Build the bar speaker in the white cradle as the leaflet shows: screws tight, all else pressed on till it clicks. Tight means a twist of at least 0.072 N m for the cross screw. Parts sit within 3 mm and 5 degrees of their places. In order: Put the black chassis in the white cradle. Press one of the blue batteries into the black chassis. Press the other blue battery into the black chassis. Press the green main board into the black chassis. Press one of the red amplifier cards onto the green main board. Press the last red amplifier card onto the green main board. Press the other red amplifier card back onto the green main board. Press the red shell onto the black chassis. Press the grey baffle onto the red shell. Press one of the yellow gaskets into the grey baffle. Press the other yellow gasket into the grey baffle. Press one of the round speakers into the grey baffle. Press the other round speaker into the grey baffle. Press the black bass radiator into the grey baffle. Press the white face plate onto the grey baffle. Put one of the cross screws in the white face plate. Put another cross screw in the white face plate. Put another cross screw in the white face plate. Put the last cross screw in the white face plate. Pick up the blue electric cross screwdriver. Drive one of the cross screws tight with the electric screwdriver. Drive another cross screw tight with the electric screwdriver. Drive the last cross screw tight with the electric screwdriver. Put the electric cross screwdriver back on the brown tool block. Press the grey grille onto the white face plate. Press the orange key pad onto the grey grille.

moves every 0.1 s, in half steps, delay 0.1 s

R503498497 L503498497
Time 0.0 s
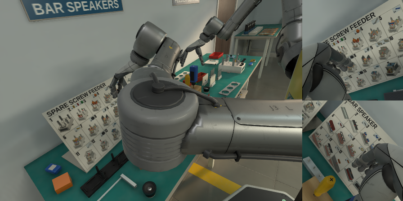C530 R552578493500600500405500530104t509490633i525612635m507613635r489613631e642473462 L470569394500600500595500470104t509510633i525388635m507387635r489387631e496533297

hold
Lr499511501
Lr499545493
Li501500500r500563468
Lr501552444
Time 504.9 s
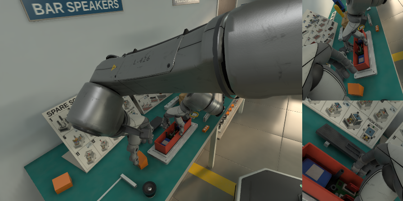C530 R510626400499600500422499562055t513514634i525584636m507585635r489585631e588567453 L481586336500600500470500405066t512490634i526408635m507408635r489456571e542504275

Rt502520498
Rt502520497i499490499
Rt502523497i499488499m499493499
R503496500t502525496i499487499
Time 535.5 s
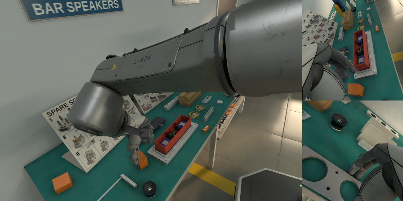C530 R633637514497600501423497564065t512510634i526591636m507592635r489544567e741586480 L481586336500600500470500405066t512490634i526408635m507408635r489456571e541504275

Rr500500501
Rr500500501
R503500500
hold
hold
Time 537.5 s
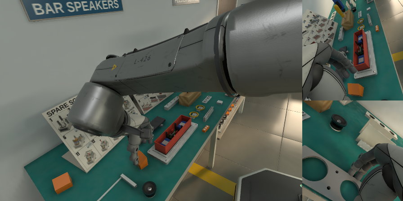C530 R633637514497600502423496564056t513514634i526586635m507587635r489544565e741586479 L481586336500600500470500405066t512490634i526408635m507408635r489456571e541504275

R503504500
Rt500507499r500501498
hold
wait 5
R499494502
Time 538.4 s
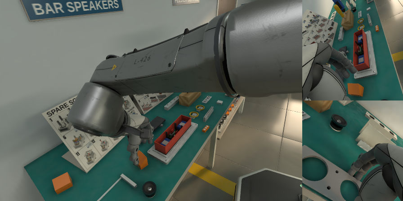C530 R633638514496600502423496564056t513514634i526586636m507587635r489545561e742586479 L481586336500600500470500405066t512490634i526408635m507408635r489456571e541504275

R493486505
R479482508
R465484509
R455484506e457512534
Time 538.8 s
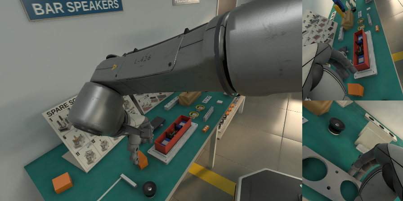C530 R629635515497600502423496564056t513514634i526586636m507587636r489545561e737587483 L481586336500600500470500405066t512490634i526408635m507408635r489456571e541504275

R449484500e451516532
R448486489e449524525
R451486481e450528517
R456486480e454524513
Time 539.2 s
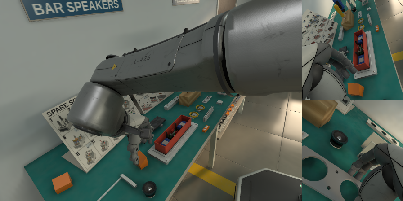C530 R617632513497600502423496564056t513514634i526586636m507587636r489545561e727592488 L481586336500600500470500405066t512490634i526408635m507408635r489456571e541504275

R463488481e458520511
R471492485e466516508
R480494490e473512506
R491496495e486506504
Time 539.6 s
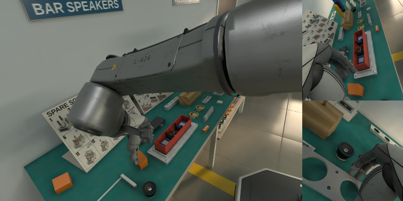C530 R610630510497600502423496564056t513514634i526586636m507587636r489545561e720595490 L481586336500600500470500405066t512490634i526408635m507408635r489456571e541504275

R498498499e495504503
Re499500502
hold
R501498498
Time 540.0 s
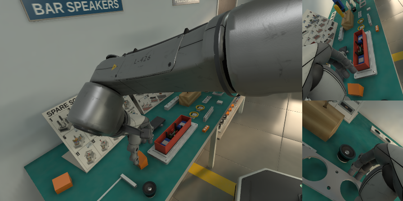C530 R610630510497600502423496564056t513514634i526586636m507587636r489545561e719595490 L481586336500600500470500405066t512490634i526408635m507408635r489456571e541504275

R494496489
R483494480t501507500i499496500r500500501
R472490468
R464486456t501506500
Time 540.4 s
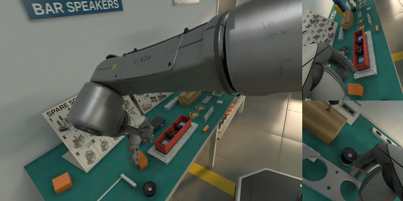C530 R606629506497600502423496564056t513514634i526586636m507587636r489545562e715598490 L481586336500600500470500405066t512490634i526408635m507408635r489456571e541504275

R452484442
R443482431
R436478425
R431476421e394536487
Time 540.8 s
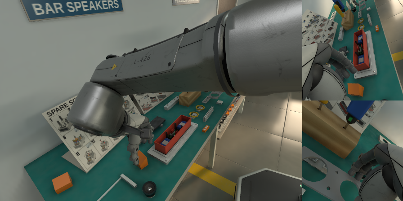C530 R594625491497600502423496564056t512513634i525586636m507586636r489545562e698607487 L481586336500600500470500405066t512490634i526408635m507408635r489456571e541504275

R431478421e391532484
R431480421e389528477
R431480421e389522469
R430480422e390516465
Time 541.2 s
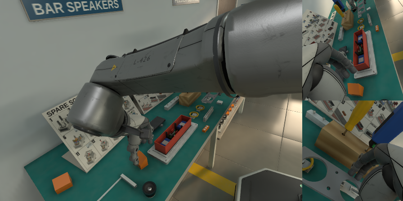C530 R579621474497600502423496564056t512513634i525586636m507586636r489545562e674613482 L481586336500600500470500405066t512490634i526408635m507408635r489456571e541504275

R428482421e394512460
R430486420e398506456
R430488420e404500455
R428490421499500502500e409496452
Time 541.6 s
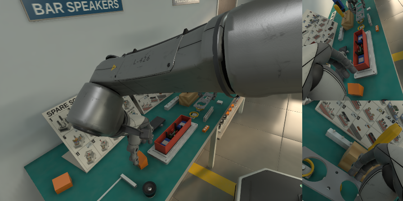C530 R563618456497600502423496564056t513513634i525586636m507586636r489545562e652614472 L481586336500600500470500405066t512490634i526408635m507408635r489456571e541504275

R427492423e413492450
R428494424e417488449
R428494424e423484448
R427496423500498503500e427480447
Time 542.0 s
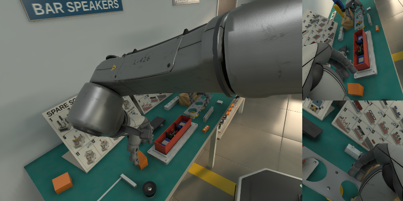C530 R547617439497600502423496564056t513513634i525586636m507586636r489545562e634612461 L481586335500600500470500405066t512490634i526408635m507408635r489456571e541504275

R424498423e428476445
R424498423e431472442
R424498423497500503500e429462456
R427500423e424444481
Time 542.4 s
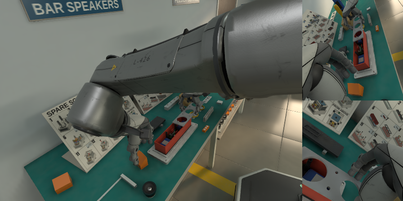C530 R530617422496600502423496564056t513514634i525586636m507586636r489545562e618605449 L481586335500600500470500405066t512490634i526408635m507408635r489456571e541504275

R431500427e420432497
R438498435e422428498
R448502447e435434496
R460508454e450442493
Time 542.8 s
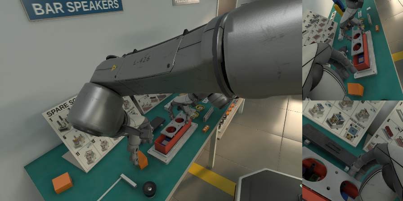C530 R516618407496600503423495564056t513514634i525586636m507586636r489545562e602590447 L481586336500600500470500405066t512490634i526408635m507408635r489456571e542504275

R472512465e463454494
R482510479e474466496
R491506492e487482499
hold
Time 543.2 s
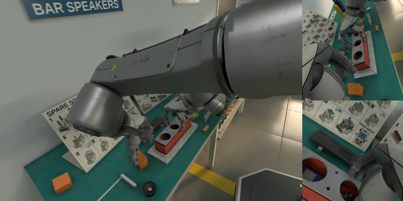C530 R511621401496600502423495564056t513513634i525586636m507586636r489545562e597583446 L481586335500600500470500405066t512490634i526408635m507408635r489456571e541504275

hold
hold
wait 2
R504496501
hold
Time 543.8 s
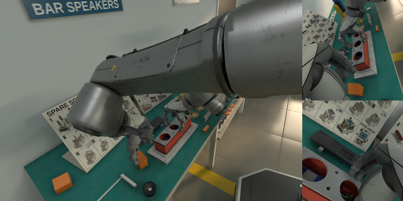C530 R511621401495600501423496563056t513514634i525586636m507586636r489545562e597583447 L481586335500600500470500405066t512490634i526408635m507408635r489456571e541504275

hold
hold
R502498501e495492503
R500500503e492488506
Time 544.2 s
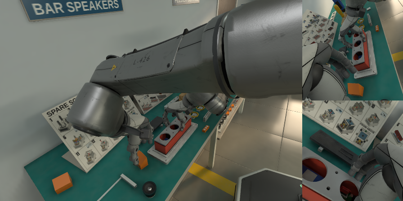C530 R511621402495600501423496564056t513513634i525586636m507586636r489545562e597583447 L481586336500600500470500405066t512490634i526408635m507408635r489456571e541504275

R500500503499500502500e492486509
Re493488508
R503498500
hold
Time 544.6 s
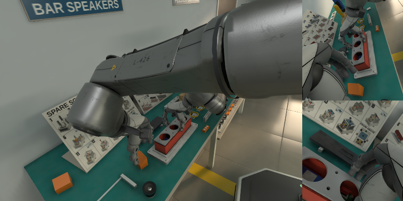C530 R511621402495600501423495564056t513514634i525586636m507586636r489545562e595581449 L481586336500600500470500405066t512490634i526408635m507408635r489456571e542504275

hold
R503500500e496492502
Re493488508
R504500501500500503500e493486508
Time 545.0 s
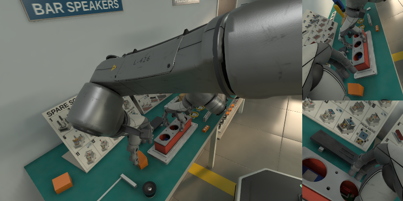C530 R511621402495600501423495564056t513514634i525586636m507586636r489545562e595580450 L481586335500600500470500405066t512490634i526408635m507408635r489456571e542504275

R504500501e492484509
R503500500e492484506
R503500500e492486503
R503502500e492486503
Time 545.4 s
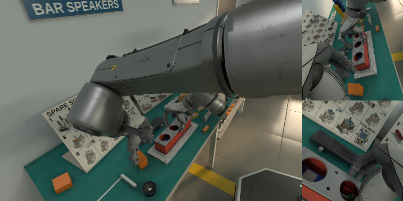C530 R511622402494600501423494564056t513514634i525586636m507586636r489545562e594577452 L481586336500600500470500405066t512490634i526408635m507408635r489456571e541504275

Re492486503
R502500501
hold
hold
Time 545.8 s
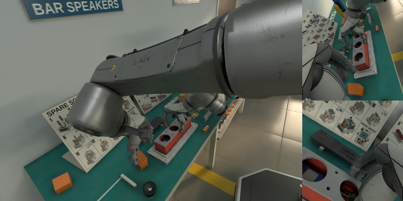C530 R511623401494600501423495564056t513514634i525586636m507586636r489545563e593575453 L481586335500600500470500405066t512490634i526408635m507408635r489456571e542504275

R504500501t501509500m499497499r500500501
R504502501t501514499i500494499m499494498
R504504501t501519498i500491499m499492498r500500499
Rt501518498m500491498r500501498
R502504501t501519497
R502506501t501518497r500501499
Rt501518498i499490499
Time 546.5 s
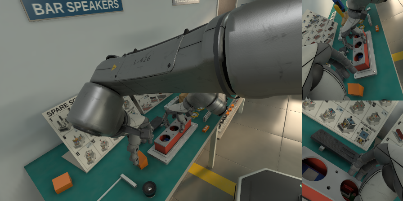C530 R511623401494600501423495564055t513515634i526586635m507586635r489547561e593576452 L481586335500600500470500405066t512490634i526408635m507408635r489456571e541504275

R503508500t501518498r500500499
Rt501518498
Rt501518498
Rt501518498
Rt501518498
Rt501516498i499492499
R504504501t501514499i499493499m500494499
R504502501t500511499i499494499
R502502501t500510499m500495499
R502500501t500509500i500495500m499496500
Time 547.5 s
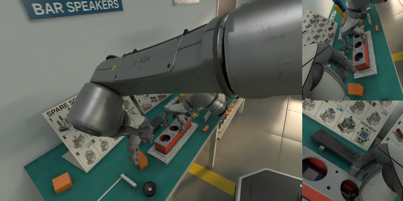C530 R511623401494600501423495564055t513514634i526585635m507586635r489546560e593576452 L481586336501600500470500405066t512490634i526408635m507408635r489456571e541504275

R504498501t500509500i500496500
R504496501t500508500r500500501
Rt500508499
Rt500507499m500496499
Rt500507499r500499501
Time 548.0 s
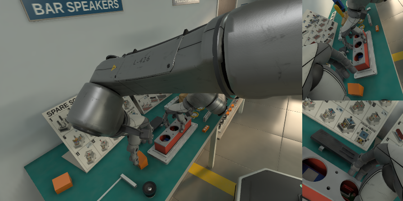C530 R511623402494600501423495564056t513514634i526586635m507586635r489546562e593576453 L481586336500600500470500405066t512490634i526408635m507408635r489456571e542504275

Rt500507500
Rt500506500i500497500m500498500
Rt500502500i500499500m500499500r500501500
Rt500500499i500501500m500501500r500501499
Rt500499500
Ri500501500m500501500
Rt500499500i500501500m500501500
Rt500497500i500503500m500503500
Rt499495500i500506500m500506500r500499503
Rt499497500r500498506
Rr500497507
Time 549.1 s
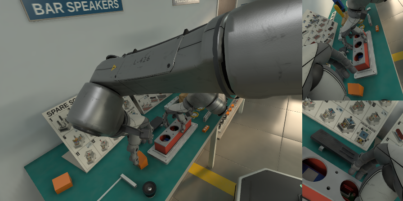C530 R511623402494600501423495564067t512508634i526592636m507592635r489546563e593576453 L481586336500600500470500405066t512490634i526408635m507408635r489456571e542504275

Rr500499506
Rr500499504
hold
hold
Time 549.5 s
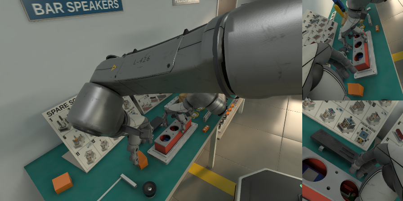C530 R511623402494600501423495564069t512508634i526593635m507594635r489543570e593576453 L481586336500600500470500405066t512490634i526408635m507408635r489456571e542504275

R503492500r500500501
R503486500i500501500
R502480501
R502476501t500499500m500501500
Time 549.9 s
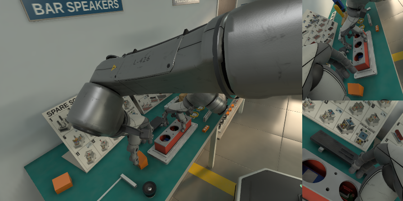C530 R511620402494600501423495564069t512508634i526594635m507594635r489543571e593575453 L481586336500600500470500405066t512490634i526408635m507408635r489456571e542504275

R503472500
R503472500
R502476501e492484501
R502482501
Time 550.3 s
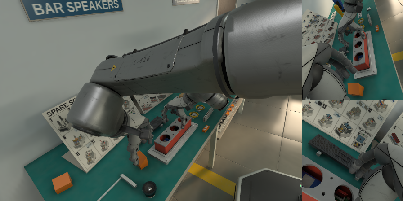C530 R511615402494600501423495564071t512507634i526594635m507594635r489543571e591573454 L481586335500600500470500405066t512490634i526408635m507408635r489456571e542504275

hold
hold
hold
R511498509
R520498520
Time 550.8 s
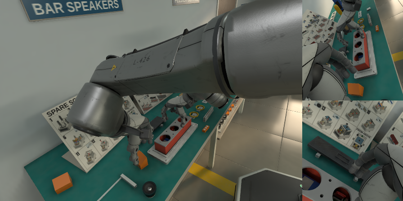C530 R511614402494600501423495563071t512507634i526594635m507594635r489543571e592572455 L481586336501600500470500405066t512490634i526408635m507408635r489456571e542504275

R529498534500500497500
R536496544t500501500
R543496554500498497500m500499500e525508556
R549496562m500499500e529502568
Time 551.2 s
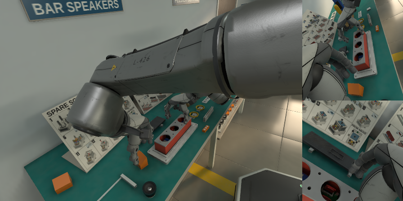C530 R517614410495600501423496563070t512508634i526594635m507594635r489543571e596575465 L481586336501600500470500405066t512490634i526408635m507408635r489456571e542504275

R553494567500500497500i500499500e526482579
R556496570501500496500t500501500m500499500e531480577
R557498569501500496500t500505500i499498500m500498500r500500499e538492568
R555502567500500494500t500501500m500499500r500501500e545502564
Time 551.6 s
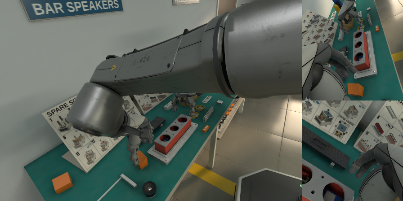C530 R528614424496600501422496563069t512508634i526593635m507593635r489543571e604573482 L481586336501600500470500405066t512490634i526408635m507408635r489456571e542504275

R554512566i500499500r500500501e549506559
R552524565t500499500r500500501e555510556
R548536561m500499500e556512549
R540544554
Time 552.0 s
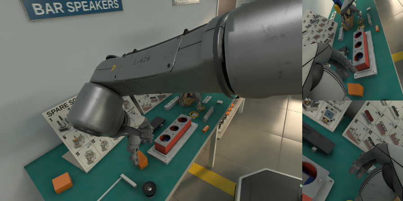C530 R540619440498600501422498563066t512510634i526592635m507592635r489543572e616575494 L481586336501600500470500405066t512490634i526408635m507408635r489456571e542504275

R529548536
R515548519
R506542508
R503532503
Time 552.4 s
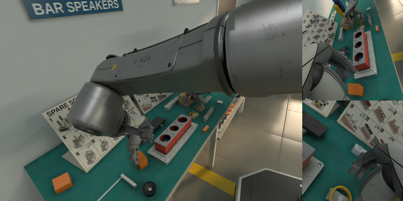C530 R544628445498600501422498563066t512510634i526592635m507591635r489543572e623579497 L481586336500600500470500405066t512490634i526408635m507408635r489456571e542504275

R503516500
hold
hold
R502498501
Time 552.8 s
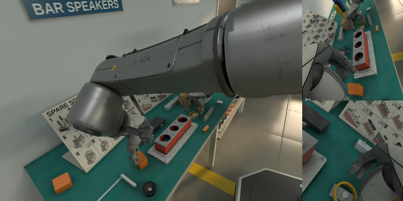C530 R544631445498600501422498563066t512510634i526592635m507591635r489543572e623580496 L481586336500600500470500405066t512490634i526408635m507408635r489456571e541504275

R502500501t500502500i500498500m500499500
R504506501t500504500m500498500r500500499
R507512501t500501500i500499500m500499500
R507516501t500503500i500499500m500498500e501500498
R504516501t500508500i500496500m500496500r500500498
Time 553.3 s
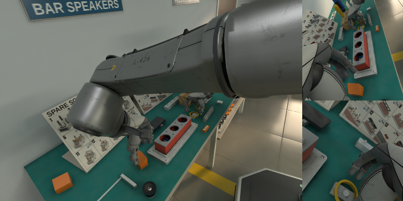C530 R545634445498600501422498563062t512512634i526590635m507590635r489543571e624581496 L481586336500600500470500405066t512490634i526408635m507408635r489456571e541504275

R503512500t500501500i500499500m500499500r500500501
R503508500i500499500r500500501
R503504500
hold
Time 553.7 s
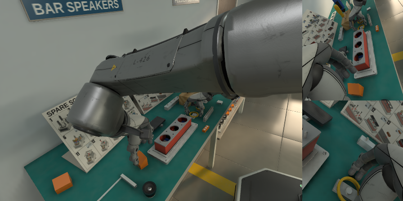C530 R545636445498600501422498563059t513514634i526588635m507589635r489543571e624582496 L481586336501600500470500405066t512490634i526408635m507408635r489456571e541504275

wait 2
Rt501503500i500496500m500496500
Rt501507500i500493500m500493500
Rt502510500i500490500m500490500
Rt502511500i500490500m500490500
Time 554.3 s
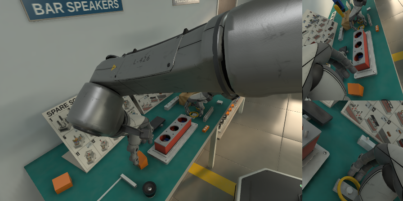C530 R545636445498600501422498563047t513519634i526581636m507582636r489543571e624582496 L481586336500600500470500405066t512490634i526408635m507408635r489456571e541504275

Rt500501500i500499500m500500499
Rt500502499r500500498
Ri499501499r500500497
Rt501505499i499497499m500497500r500500497
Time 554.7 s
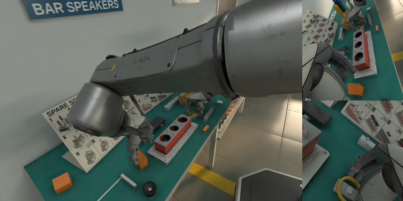C530 R545636445498600501422498563048t513518634i526582636m507583635r489544569e624582496 L481586336500600500470500405066t512490634i526408635m507408635r489456571e541504275

Rr500501497
hold
hold
hold
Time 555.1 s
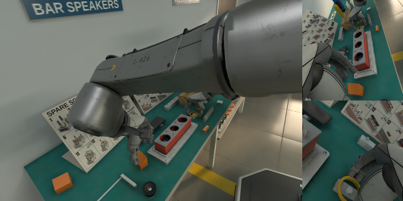C530 R545636445498600501422498563047t513518634i526582635m507582635r489544567e624582496 L481586336500600500470500405066t512490634i526408635m507408635r489456571e541504275

R503486500
R503472500
R497460495
R488452484
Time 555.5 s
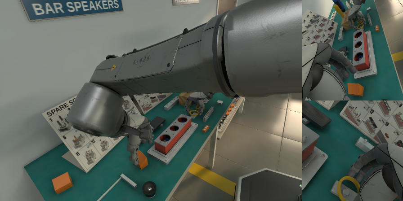C530 R544631444498600501422498563047t513518634i526582635m507582635r489544567e623580496 L481586336500600500470500405066t512490634i526408635m507408635r489456571e541504275

R478446467e455478479
R467444455e443476468
R460446449e439478460
R458450447e440480453
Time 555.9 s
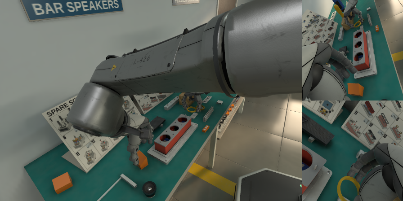C530 R538620435498600501422498563047t513518634i526582635m507582635r489544567e613576490 L481586335501600500470500405066t512490634i526408635m507408635r489456571e541504275

R455460442e441482446
R452474437e443484437
R449486434e447486433
R447494433e451488428
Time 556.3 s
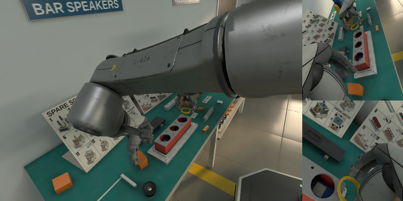C530 R525614420499600501422499563047t513518634i526582635m507582635r489544567e601572477 L481586335500600500470500405066t512490634i526408635m507408635r489456571e541504275

R450500432e456488426
R450500432e458486423
R449498434e461486423
R450498435e465484421
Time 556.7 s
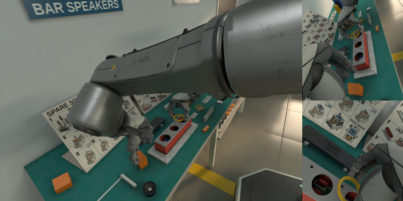C530 R515614407499600501422499563047t513518634i526582635m507582635r489544567e592569460 L481586336500600500470500405066t512490634i526408635m507408635r489456571e542504275

R453498438e468474427
R457498443e466456433
R461500450e466444441
R464500456e471444445
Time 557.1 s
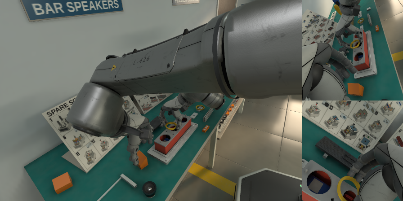C530 R505615394499600501422499563047t513518634i525582635m507582635r489544567e584560446 L481586335500600500470500405066t512490634i526408635m507408635r489456571e542504275

R471500461e478452446
R475500468t500504500i500498500e485464450
R485508481e490478462
R494518492e497492476
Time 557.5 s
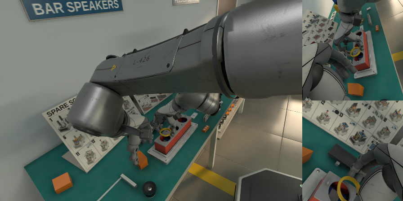C530 R499616387499600501422498563047t513518634i526582635m507582635r489544567e581552436 L481586335500600500470500405066t512490634i526408635m507408635r489456571e542504275

R498520499e499498486
R502516501e499498489
hold
hold
